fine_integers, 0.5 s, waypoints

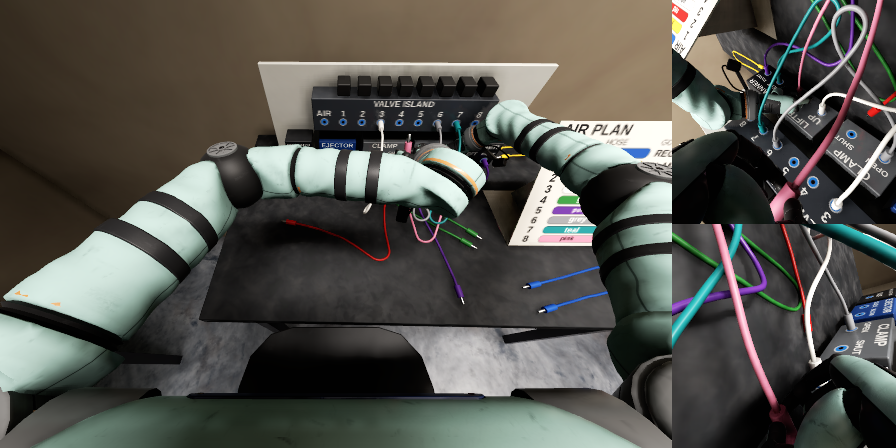R 650 -330 45, 39 -19 -90, 2 98 -21, 2, tips 15 28 90, 15 48 93, 5 38 52. L 495 -144 230, 83 46 -32, -40 89 23, 3, tips 16 -27 90, 15 -48 91, 6 -37 53. Base. Head 0 52. Camera 118 -2 538, 54 0 -84, 0 -100 0
64955,-33034,4534,-366,27255,-2868,199,1498,2820,8996,1516,4807,9256,515,3751,5206,49509,-14438,23025,-2429,19175,5088,348,1599,-2673,9009,1530,-4818,9146,555,-3746,5279,0,0,0,10,9078

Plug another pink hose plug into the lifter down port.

64779,-33032,4597,-373,27229,-2869,434,1496,2599,9021,1514,4914,9261,513,3753,5197,49454,-14439,23059,-2427,19172,5091,0,1575,-3309,8767,1642,-4214,8880,553,-3743,5288,-2,0,1,19,9078
